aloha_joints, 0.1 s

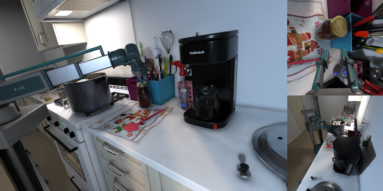R joints -1 98 124 123 41 -85 43, 789 167 215, 17 65 -74, 59 53 60, 29. Torso joints 715. Camera 774 -732 420, 0 95 -32, 99 -5 -15
[-0.026, 1.702, 0.124, 0.123, 0.708, -1.487, 0.753, 0.30, 0.715]

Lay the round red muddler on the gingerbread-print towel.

[-0.087, 1.746, 0.144, 0.143, 0.693, -1.520, 1.106, 0.30, 0.715]
